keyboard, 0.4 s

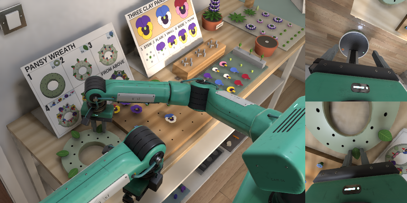R -159 978 788, 0 100 0, -99 0 11, 25. L 9 787 419, 1 100 -1, 53 0 85, 110. Base. Camera 1019, 3 72 69, 100 -4 0

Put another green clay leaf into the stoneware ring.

R> r7 z12
